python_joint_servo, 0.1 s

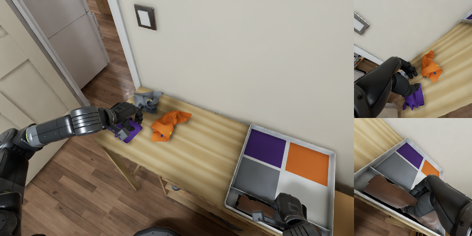R joints 42 74 -55 121 45 -58 50, 430 -321 890, 0 0 -100, 100 4 0, 23, tips 16 15 126, 22 53 127, 3 52 128, -13 54 121, -28 49 109. L joints 54 57 -43 130 44 -88 55, 450 232 1021, 14 0 -99, -99 2 -14, 19, tips 15 -30 125, 24 -64 125, 6 -64 125, -10 -40 66, -22 -39 59. Torso joints 312. Base. Camera 182 -123 1613, 50 31 -81, 47 -88 -5
right.servo_j([0.733, 1.294, -0.960, 2.109, 0.788, -1.020, 0.875])
right.gripper.move(0.023)
right.move_thumb(0.016, 0.015, 0.126)
right.move_index(0.022, 0.053, 0.127)
right.move_middle(0.003, 0.052, 0.128)
right.move_ring(-0.013, 0.054, 0.121)
right.move_little(-0.028, 0.049, 0.109)
left.servo_j([0.936, 0.997, -0.755, 2.271, 0.772, -1.541, 0.959])
left.gripper.move(0.019)
left.move_thumb(0.015, -0.030, 0.125)
left.move_index(0.024, -0.064, 0.125)
left.move_middle(0.006, -0.064, 0.125)
left.move_ring(-0.010, -0.040, 0.066)
left.move_little(-0.022, -0.039, 0.059)
torso.move(0.312)
base.move(0.000, 0.000, 0.000)

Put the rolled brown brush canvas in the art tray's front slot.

right.servo_j([0.725, 1.290, -0.963, 2.101, 0.779, -1.011, 0.876])
right.gripper.move(0.007)
right.move_thumb(0.016, 0.033, 0.123)
right.move_index(0.021, 0.043, 0.124)
right.move_middle(0.004, 0.044, 0.124)
right.move_little(-0.028, 0.050, 0.109)
left.move_index(0.024, -0.063, 0.125)
left.move_little(-0.021, -0.040, 0.059)
